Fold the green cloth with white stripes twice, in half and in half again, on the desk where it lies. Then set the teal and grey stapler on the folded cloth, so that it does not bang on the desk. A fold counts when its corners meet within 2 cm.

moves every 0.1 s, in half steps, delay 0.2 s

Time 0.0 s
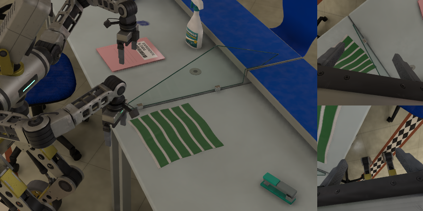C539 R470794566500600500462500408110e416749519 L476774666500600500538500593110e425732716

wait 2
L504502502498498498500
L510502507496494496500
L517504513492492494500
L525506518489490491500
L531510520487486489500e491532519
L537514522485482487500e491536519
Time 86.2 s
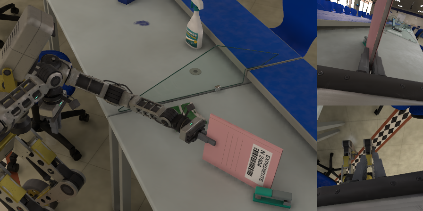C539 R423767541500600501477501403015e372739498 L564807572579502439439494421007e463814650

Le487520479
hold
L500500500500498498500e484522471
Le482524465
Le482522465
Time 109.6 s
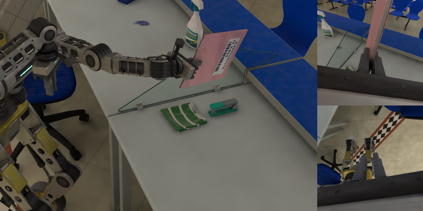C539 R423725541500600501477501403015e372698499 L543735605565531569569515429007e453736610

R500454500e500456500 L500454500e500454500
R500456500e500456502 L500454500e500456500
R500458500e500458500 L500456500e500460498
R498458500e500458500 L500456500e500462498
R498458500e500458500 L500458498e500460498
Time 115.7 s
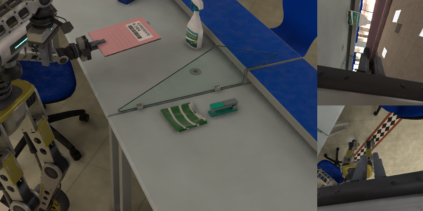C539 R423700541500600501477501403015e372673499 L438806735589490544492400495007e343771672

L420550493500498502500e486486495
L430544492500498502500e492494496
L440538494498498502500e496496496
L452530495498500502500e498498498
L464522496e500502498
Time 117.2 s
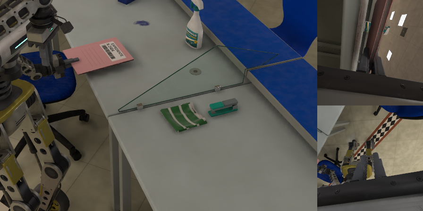C539 R423700541500600501477501403015e372673499 L413829733589498545498400498007e344772672

L500520500498500500500
L500516498
hold
hold
hold
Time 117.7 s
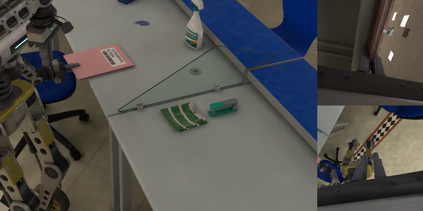C539 R423700541500600501477501403015e372673499 L413835733589499545499400500007e348775673

L500498500500500500529
hold
L500500500
hold
L490502495
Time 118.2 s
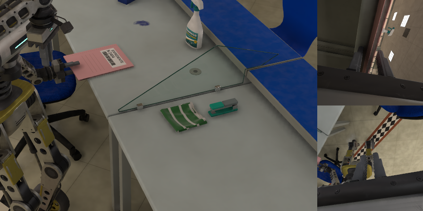C539 R423700541500600501477501403015e372673499 L413835733589500545500400500036e347774673

L475500486
L455498477500500502500
L440494470500500504500e467472486
L444476472495500510500e449446489
L467450484489500521500
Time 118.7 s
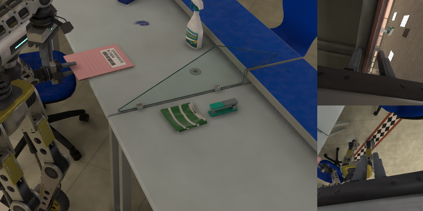C539 R423700541500600501477501403015e372673499 L406835730589500545500400500036e343771671

L492438497486500529500
L510440503484502529500e445420476
R500500500 L525458510482502529500e470456468
L541478523484502531500e489484485
L544494527486500529500e499496508
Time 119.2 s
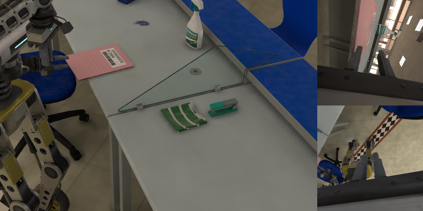C539 R423700541500600501477501403015e372673499 L402822727587525543522403512036e328752665

L539500524491500521500e505502522
L531500518491500517500e505502522
L529500516491500515500e504502524
L525500514491500515500e506502524
L521502511493500514500e506502524
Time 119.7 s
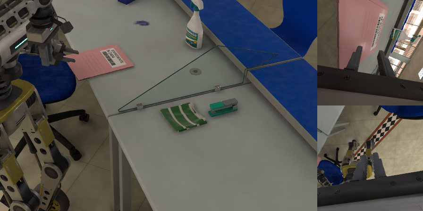C539 R423700541500600501477501403015e372673499 L412821733579548539543412521036e329752670

L519502511493500512500e507502522
L519504509493500512500e506500526
L519504509493500514500e508500529
L519510509489500519500e514510527
L519518511486498527500e525532518
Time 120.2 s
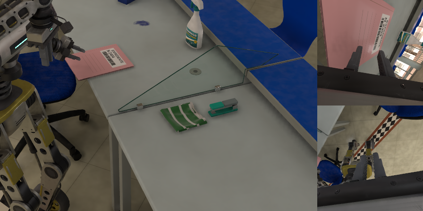C539 R423700541500600501477501403015e372673499 L418821736572559535553419526036e331752677

L519520513486498529500e533548510
L517518513488498527500e535548512
L513516511488498523500e535542512
L511514509491498519500e533536510
L508508504495500512500e522524507
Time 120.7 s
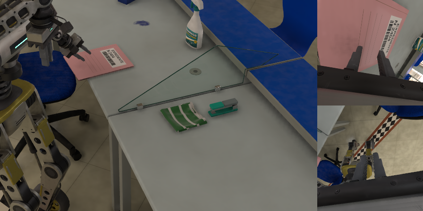C539 R423700541500600501477501403015e372673499 L423825739556578528570437535036e339763681

Le508510503
hold
L500500500500500500500
L500500500500500500464
L510506503e512514499
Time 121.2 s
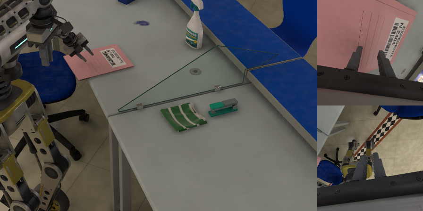C539 R423700541500600501477501403015e372673499 L424827740550582526574443537036e342766681

L519514509e526530496
L523522512e532532500
L523524512e528524506
L516524507
L510524505
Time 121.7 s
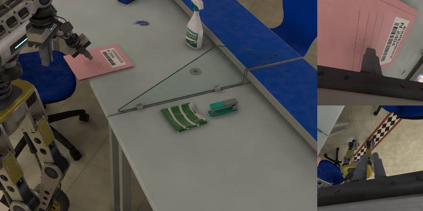C539 R423700541500600501477501403015e372673499 L428830742550583526574444537000e348771682

L516516507
L529506514
L543506521
L556506528
L562506532e549506547
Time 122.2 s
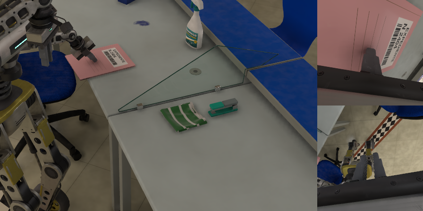C539 R423700541500600501477501403015e372673499 L435833745551582526574443537000e354774685

L562506532e551502549
L562506532
L564506530
L562506530
L562506532
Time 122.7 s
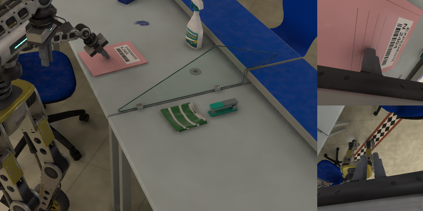C539 R423700541500600501477501403015e372673499 L450833753551582526574443537000e368776697

L556506530
L549506523
L537506518
L529504516
L517492509
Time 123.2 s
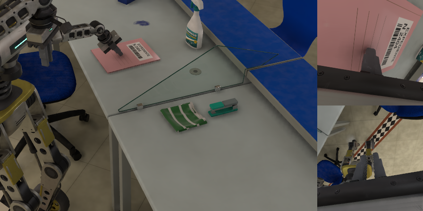C539 R423700541500600501477501403015e372673499 L465833760550582526574443537000e382776703

L508476503
L502452500500500500500
L498438500
L500436502
L500444500
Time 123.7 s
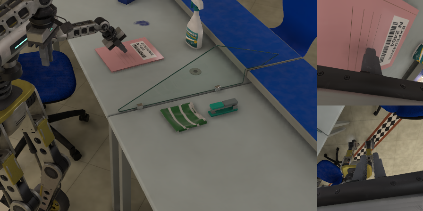C539 R423700541500600501477501403015e372673499 L468827762550583526574444537000e382774706

L500464500
hold
hold
hold
hold
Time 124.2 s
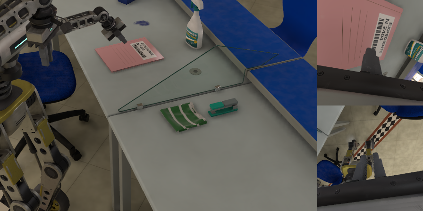C539 R423700541500600501477501403015e372673499 L468817762550583526574444537000e381772708

hold
hold
L502502500
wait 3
L503472492
L505442482
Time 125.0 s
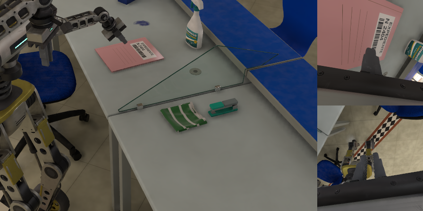C539 R423700541500600501477501403015e372673499 L468817762550583525574444537000e381772708

L512420469500502500500
L517412453502504500500
L520416437504504502500
L523426425504506502500
L525432417502508502500
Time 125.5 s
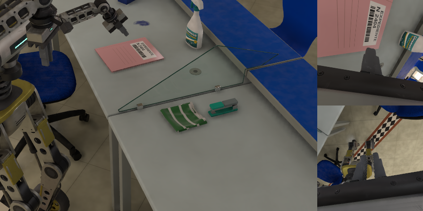C539 R423700541500600501477501403015e372673499 L471797752550582526575443535000e379769710

L525434415504508502500
L527434416504508502500
L527436416504508502500
L525436417504508502500e542476527
L525438419504508502500e548472527
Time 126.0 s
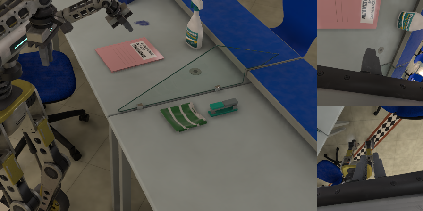C539 R423700541500600501477501403015e372673499 L478779729551582526578444527000e386766714

L523446427502508502500e553472523
L520454439502506500500
L510472465
hold
hold
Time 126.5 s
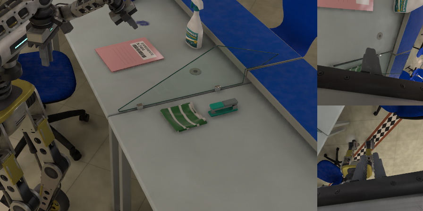C539 R423700541500600501477501403015e372673499 L483766712551582525580444521000e398759719

hold
L500500500
L502502498
L504504494498502502500
L507506488498504502500
L509510483496506502500e510508495
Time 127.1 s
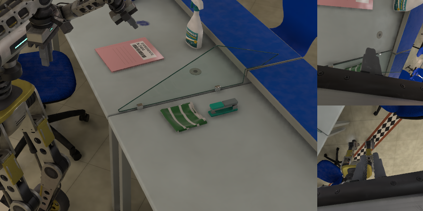C539 R423700541500600501477501403015e372673499 L483766712551582525580444521000e398759719

L514514475496510502500e515512491
L518516469494512502500e517512491
L522518461494514502500e521512489
L525520453492516503500e527512488
L525520448492518503500e529514486
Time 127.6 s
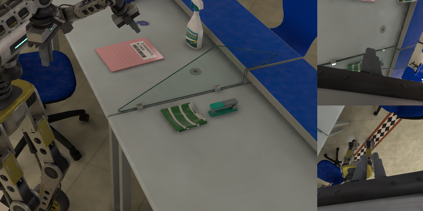C539 R423700541500600501477501403015e372673499 L487769706551584517583446517000e402762718

L528520440492520503500e533514484
L530520432492522503500e535514482
L533518426492524503500e539512480
L533516420492528501500e541512479
L531514416492530501500e544510477
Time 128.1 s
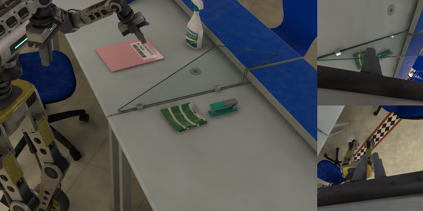C539 R423700541500600501477501403015e372673499 L494775690550587502586450505000e412765713

L530510410492530501500e548506477
L530508406494532502500e552502475
L528504404496534500500e554498473
L524500401498534498500
L522498401500536498500
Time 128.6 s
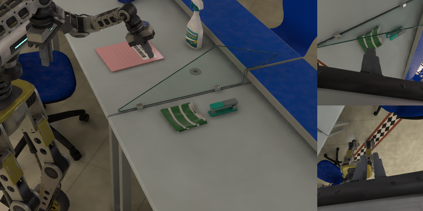C539 R423700541500600501477501403015e372673499 L503778666546587483586452484000e425766707

L520494403502536498500e556484471
L518492407504536496500e556474475
L516490413506536496500e554472475
L513490419508534495500e552470473
L511490425510532495500e550464475
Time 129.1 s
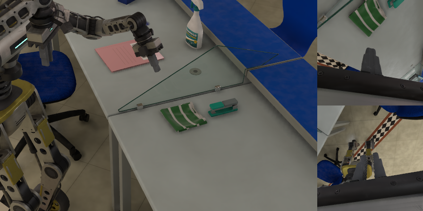C539 R423700541500600501477501403015e372673499 L508777640540587471575451455000e441761699

L510490433512532495500e548460477
L512488443514530493500e543456479
L515488453517528491500e541450481
L516488463517526491500e537448482
L518490473519522491500e533448484
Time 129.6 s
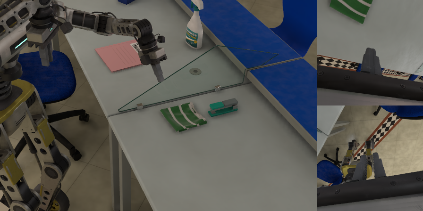C539 R423700541500600501477501403015e372673499 L512774622536589471555455430000e453750692

L519488483521520491500e529444486
L522486493521518491500e525442488
L528486504521514491500e521444489
L529486512521512491500e516444493
L531482518521510489500e512446495
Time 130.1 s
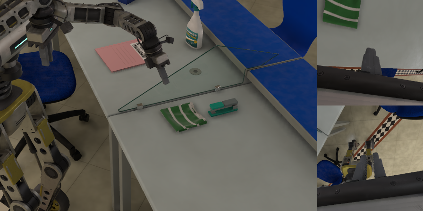C539 R423700541500600501477501403015e372673499 L517771617538590481537466414000e461735688

L532478526521506489500e510442495
L532478530521504491500e506448496
L534476534519504491500e504452498
Re500502500 L532474538518502493500e500452500
L531474542516500493500e498456502
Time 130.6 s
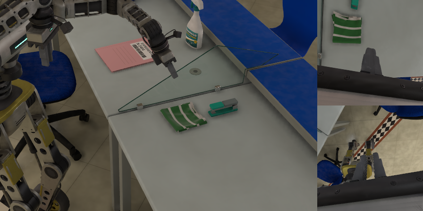C539 R423700541500600501477501403015e372672499 L526766623545589495528481406000e463721687

L529472542514500493500e496460504
L525474542514498493500e496462502
L524474540512498493500e496468502
L522474537510498495500e494470504
L518478535510496495500e494474504
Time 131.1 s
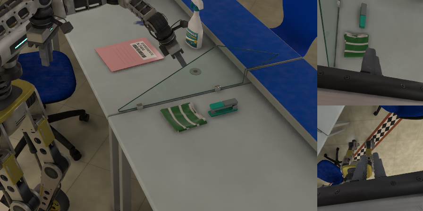C539 R423700541500600501477501403015e372673499 L534759634551586508528493404000e462710688

L514480529508496495500e496476500
L512484525506498496500e496482502
L511486521506498498500e496488502
L507490516e498492500
Le498492500
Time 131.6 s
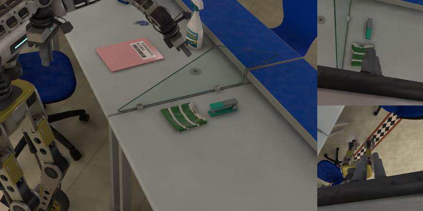C539 R423700541500600501477501403015e372673499 L538754642554583516530499405000e461704688

hold
L500500500
hold
hold
R500502500 L500502500
R500508500e500508500 L500508500e500510502
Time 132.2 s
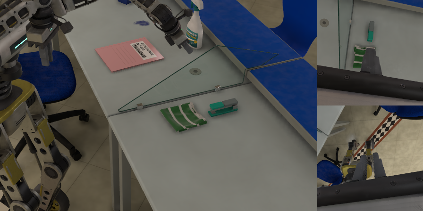C539 R423700541500600501477501403015e372673499 L539753644554582517530500405000e461703688

R500518500e500518502 L500518500e500520502
R500528500e500528502 L500528500e500530500
R500536500e500536502 L500536500e500536500
R500544500e500542500 L500544500e500544500
R500552500e500548496 L500552500e500548500
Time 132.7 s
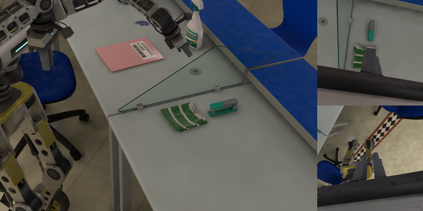C539 R423706541500600501477501403015e372678499 L539759644554582517530500405000e461709688

R500550500e502546496 L500550500e500546500
R500544500e500542498 L500544500e500542500
R500542500e500540500 L500540500500500498500e500540500
R500542500e500542500 L500542500e500540500
R500540500e500540502 L500540500e500540500
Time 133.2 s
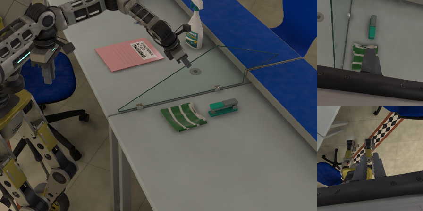C539 R423719541500600501477501403015e372690498 L539771644555582517530500405000e461721688

R500540500e500542500 L500540500e500542500
R500542500e502542500 L500542500e500542500
R500542500e502542500 L500542500e500542500
R500542500e500542500 L500542500e500542500
R500540500e500540502 L500540500e500542500
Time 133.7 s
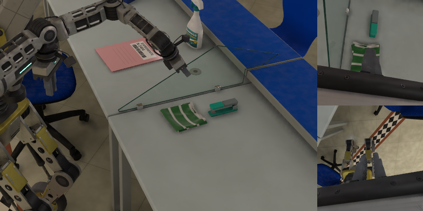C539 R423730541500600501477501403015e372702498 L539783644555582517530500405000e461733688

R500540500e500540502 L500542500e500542500
R500542500e500542500 L500542500e500542500
R500544500e500542500 L500542500e500542500
R500542500e500542500 L500540500e500542500
R500542500e502542500 L500542500e500542500
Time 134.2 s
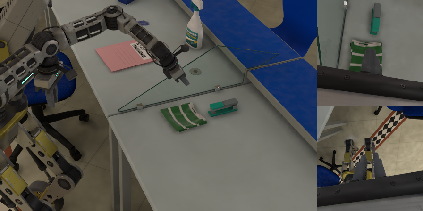C539 R423741541500600501477501403015e372713498 L539794644555582517530500405000e461744688

R500538500e502540500 L500540500e500540500
R500538500e500538500 L500540500e500538500
R500536500e500538502 L500536500e500538500
R500540500e500540502 L500538500e500540500
R500538500e500540502 L500538500e500540498
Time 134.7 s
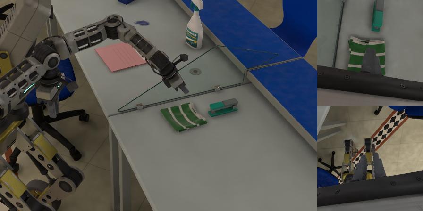C539 R423752541500600501477501403015e372724498 L539805644555582517530500405000e461755688

R500532500e502538504 L500532500e500538498
R500520500e502528504 L500520500e500528500
R500510500 L500510500
hold
hold
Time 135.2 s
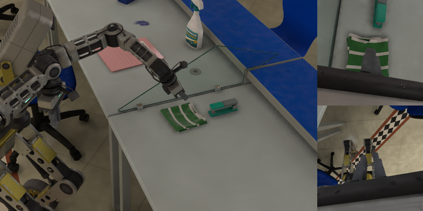C539 R423759541500600501477501403015e372732499 L539811644555582517530500405000e460763688

hold
hold
L502504500500500500540
L516520507500494500540
L529538516502486502540
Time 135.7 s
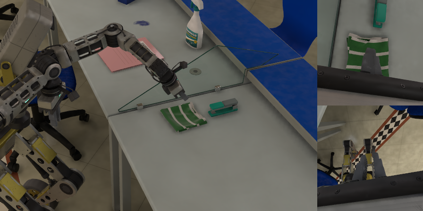C539 R423759541500600501477501403015e372732499 L539812644555582517530500405000e461763688

L539552522502482502522
L539556522502482500500
L531556518502486500500
L521552511502490500500
L514546507
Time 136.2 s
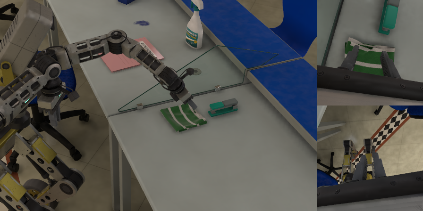C539 R423759541500600501477501403015e372732499 L548825649551582526543502410050e465769680

L508540504
L504530502
L502522500
L500512500
L500506500
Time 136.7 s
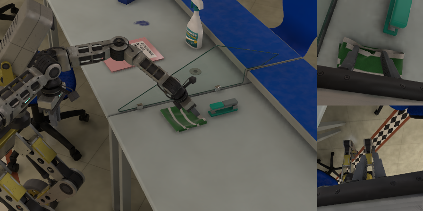C539 R423759541500600501477501403015e372732499 L550834650550582528545502411050e466773678

hold
hold
L500506500500500502510
hold
hold
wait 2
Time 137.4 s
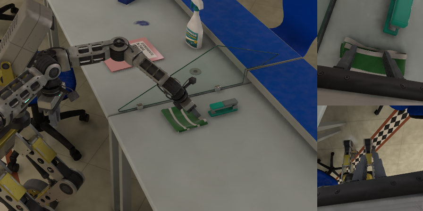C539 R423759541500600501477501403015e372732499 L550834650550582527545502411059e466773678

hold
L500488500500500500500
L500470500
L508448501500504496500
L514438501502510494500
L522440501503516490500
L524450502503516488500
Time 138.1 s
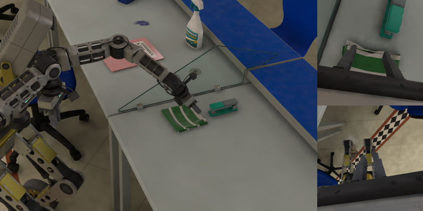C539 R423759541500600501477501403015e372732499 L551825650553580526542501409060e465770679

L516472501503510492500
hold
hold
L500500500
L504500500500500498515
L522504499505500488500
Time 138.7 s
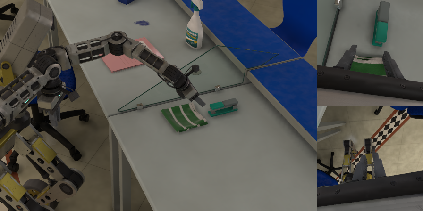C539 R423759541500600501477501403015e372732499 L555818650560577523535500406060e465768681

L544510499507498480500
L558514498510498475500e515512457
L562516500512498473500e515520451
L560522502510498477500
L556532508507500482500
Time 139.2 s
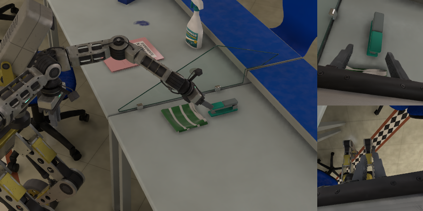C539 R423759541500600501477501403015e372732499 L566820650572564529537501407075e467771673

L546534509505500488500
L535532510
L526528508
L518522507
L510512505
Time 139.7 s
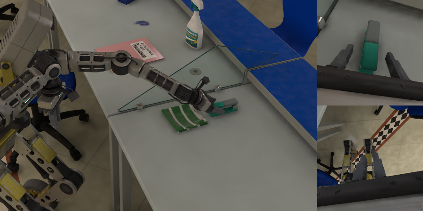C539 R423759541500600501477501403015e372732499 L577829652577556531537500407075e469782660

hold
hold
hold
L500500500500500500460
L500500500500500500460
L500500500500500500460
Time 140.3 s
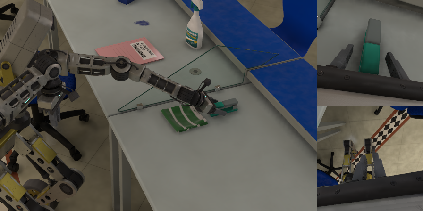C539 R423759541500600501477501403015e372732499 L579830653577556531537500407075e469784657

L500500500500500500460
L500500500500500500467
hold
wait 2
L498486500
L496464498500498500500
